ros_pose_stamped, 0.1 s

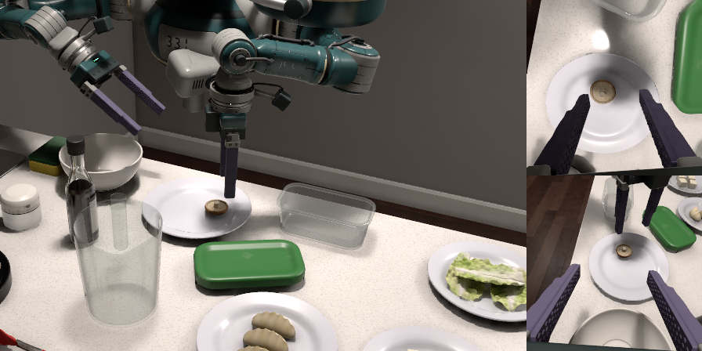R 330 13 148, 0 82 -58, 100 0 0, 80. L 368 184 83, 1 -1 -100, 88 47 0, 59. Camera 1274 528 673, -82 -25 -51, -33 94 6
right_pose: {position: {x: 0.3302, y: 0.0132, z: 0.1476}, orientation: {x: -0.626, y: -0.629, z: -0.327, w: 0.325}}
right_gripper: {position: 0.0800}
left_pose: {position: {x: 0.3677, y: 0.1843, z: 0.0834}, orientation: {x: 0.514, y: 0.858, z: -0.003, w: 0.006}}
left_gripper: {position: 0.0588}

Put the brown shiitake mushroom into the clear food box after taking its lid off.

right_pose: {position: {x: 0.3303, y: 0.0132, z: 0.1485}, orientation: {x: -0.626, y: -0.629, z: -0.327, w: 0.325}}
left_pose: {position: {x: 0.3619, y: 0.1724, z: 0.0771}, orientation: {x: 0.514, y: 0.858, z: -0.003, w: 0.002}}
